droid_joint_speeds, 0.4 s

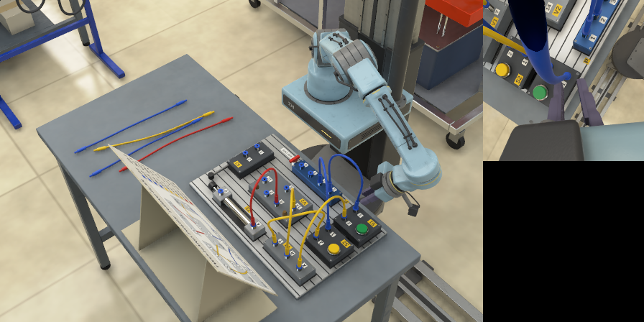R joints -53 53 29 68 -90 114 101, 385 497 103, 39 -48 -78, -77 -64 1, 20. Torso joints 456. Base. Camera 1202 1160 1398, -37 -56 -74, -80 60 -5

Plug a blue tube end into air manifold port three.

[0.33, -0.38, 0.53, 0.46, 0.31, -0.33, 0.07, 0.73, -0.001, 0.000, 0.000, 0.000]
